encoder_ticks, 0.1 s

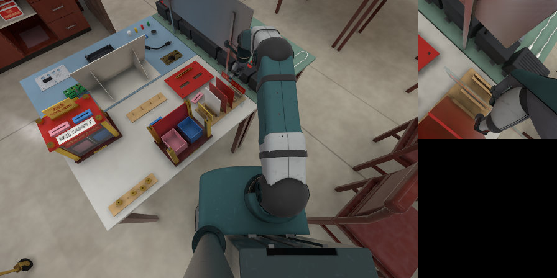R joints -1 67 60 54 49, 685 46 959, -40 45 -80, 53 -60 -60, 0, tips 16 31 121, 20 39 66, 5 40 64. Torso joints 788. Base. Head 0 66. Camera 0 173 1717, 41 0 -91, 0 -100 0
2036,2806,2725,2658,2611,0,16,31,121,20,39,66,5,40,64,788,0,0,2048,2047,2798

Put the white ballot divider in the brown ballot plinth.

2042,2834,2703,2652,2600,0,16,31,122,20,39,66,5,40,64,788,0,0,2048,2047,2798
